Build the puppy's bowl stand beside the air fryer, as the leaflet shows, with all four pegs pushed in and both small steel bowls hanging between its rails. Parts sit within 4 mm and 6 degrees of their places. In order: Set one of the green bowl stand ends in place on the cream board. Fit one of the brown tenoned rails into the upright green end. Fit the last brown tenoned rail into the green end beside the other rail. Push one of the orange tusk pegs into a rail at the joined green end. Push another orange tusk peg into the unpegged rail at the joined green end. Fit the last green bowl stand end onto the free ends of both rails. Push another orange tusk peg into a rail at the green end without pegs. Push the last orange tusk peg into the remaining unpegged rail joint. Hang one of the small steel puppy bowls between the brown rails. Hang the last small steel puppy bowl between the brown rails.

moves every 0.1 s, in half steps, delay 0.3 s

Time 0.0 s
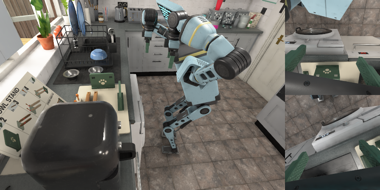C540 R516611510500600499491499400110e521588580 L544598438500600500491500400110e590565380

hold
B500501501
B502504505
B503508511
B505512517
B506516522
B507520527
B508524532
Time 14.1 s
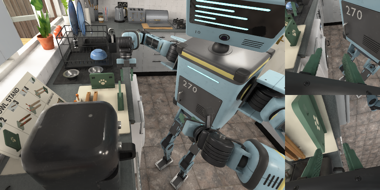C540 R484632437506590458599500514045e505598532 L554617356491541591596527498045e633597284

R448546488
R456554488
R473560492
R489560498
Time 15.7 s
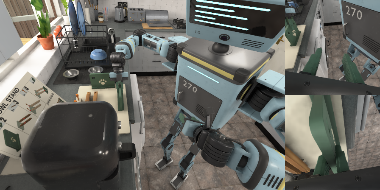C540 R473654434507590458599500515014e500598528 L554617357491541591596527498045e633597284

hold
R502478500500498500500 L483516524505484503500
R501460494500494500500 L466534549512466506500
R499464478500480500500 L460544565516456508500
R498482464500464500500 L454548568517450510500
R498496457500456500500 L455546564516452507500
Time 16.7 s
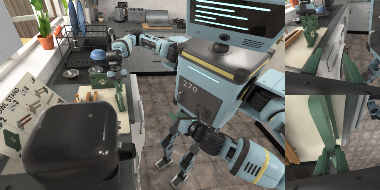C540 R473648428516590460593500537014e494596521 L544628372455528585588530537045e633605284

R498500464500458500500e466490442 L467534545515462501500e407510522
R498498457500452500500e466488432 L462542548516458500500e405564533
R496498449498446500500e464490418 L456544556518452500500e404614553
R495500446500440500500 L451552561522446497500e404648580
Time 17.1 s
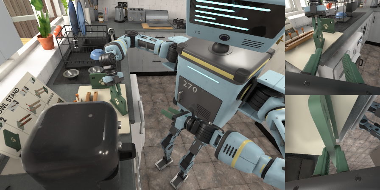C540 R473647419528590467576500565014e485595509 L536634383432518571573527563045e618600286

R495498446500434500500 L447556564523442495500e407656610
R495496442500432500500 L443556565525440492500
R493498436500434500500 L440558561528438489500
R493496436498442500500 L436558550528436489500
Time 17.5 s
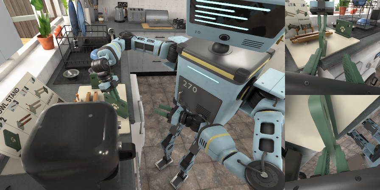C540 R472647409538590481545500589014e477593492 L527645394412512546547516587045e598621297

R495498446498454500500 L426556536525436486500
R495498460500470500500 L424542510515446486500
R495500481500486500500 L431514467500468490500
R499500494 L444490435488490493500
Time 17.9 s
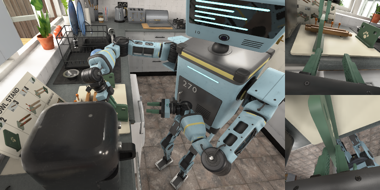C540 R471647396543590501498500600014e473593468 L514657406401514506505496600045e584650328

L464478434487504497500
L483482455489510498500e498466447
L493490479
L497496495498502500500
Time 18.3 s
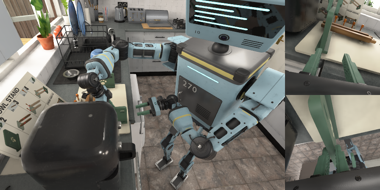C540 R470647391543590507484500599014e473593459 L500661401404522481480495598045e580653340

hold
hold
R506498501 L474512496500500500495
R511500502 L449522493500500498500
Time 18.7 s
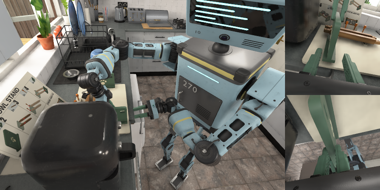C540 R470647390543590507484500599014e473593459 L498659395404521484484500599045e580649333

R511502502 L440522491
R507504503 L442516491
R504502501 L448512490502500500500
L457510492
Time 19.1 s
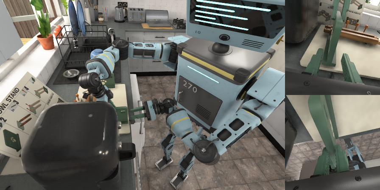C540 R471647391543590507484500599014e473593460 L492661394404522484484500599040e578648334

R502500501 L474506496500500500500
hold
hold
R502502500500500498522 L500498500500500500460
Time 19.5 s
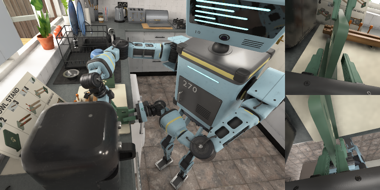C540 R472647391542591506484501599014e473593461 L481664393404522484484500599040e575646337

hold
L500500500
hold
hold
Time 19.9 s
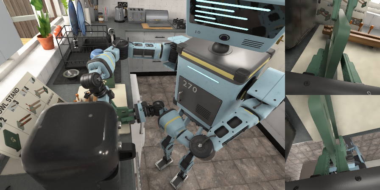C540 R472648391542591506484501599016e473593461 L480664392404522484483500599030e575646337

hold
R498468500
R493438504500508502500
R470434513502534510500
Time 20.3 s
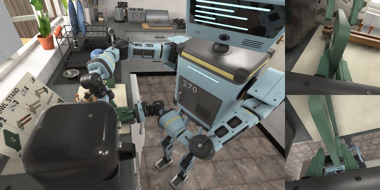C540 R472648391543590506484501599036e473593461 L480664392404522484483500599014e575646337

R449454526505562513500
R434478534503582514500
R426498536500594510500e506490577
R424508536499598506500
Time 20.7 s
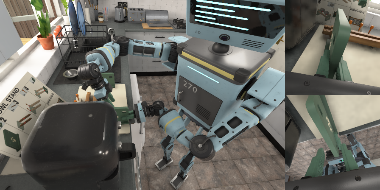C540 R468637393539592500501499600036e473589464 L480664392404522484484500599014e575646337

R424512536497598503500
R426522536494594499500
R433534536491584496500
R440560533490566494500
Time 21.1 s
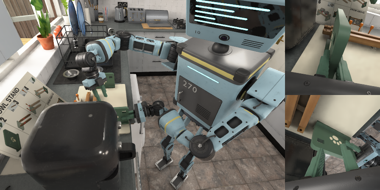C540 R453636400526594478565500576036e474586479 L480664392404522484483500599014e575646337

R451580526493550496500
R463578519495534497500
R475556514495522497500
R488530509
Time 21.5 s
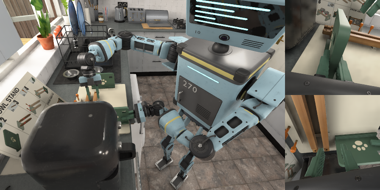C540 R439646408512591461596500529036e477591491 L480664392404522484483500599014e575646337

R497510503
hold
hold
R504522489e498500490
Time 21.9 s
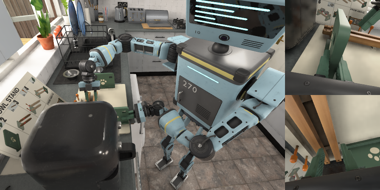C540 R434656410508590457599499516036e477596493 L480664392404522484483500599014e575646337

R508544480500500502500
R508552480
R505548485
R503544487
R502538489
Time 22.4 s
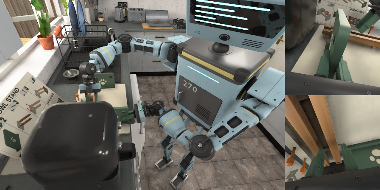C540 R435661408507590457599500516036e477597491 L480664392404522484483500599014e575646337

R501522496
R500506498
hold
R500500500500500500464
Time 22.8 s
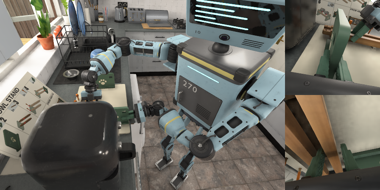C540 R435670405507590458599500516036e476600488 L480664392404522484483500599014e575646337

hold
hold
hold
hold
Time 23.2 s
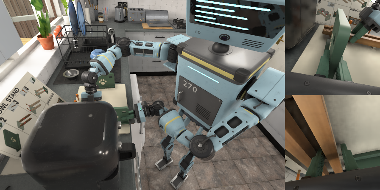C540 R435671405507590457599500516030e476601488 L480664392404522484483500599014e575646337

hold
R498482509
R496464519
R494456543
R492460563
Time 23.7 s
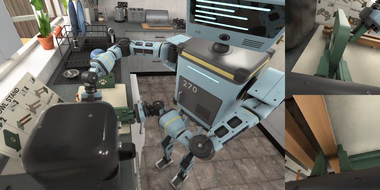C540 R435671405507590458599500516022e476601488 L480664392404522484483500599014e575646337

R507462566
R529464555
R556472536
R573476522
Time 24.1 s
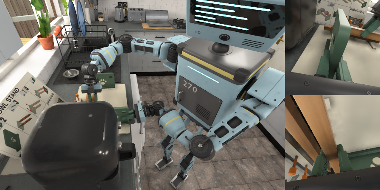C540 R434662415507590457599500516022e478598495 L480664392404522484483500599014e575646337

R581480514
R583480513498498499500
R583484511
R579490512
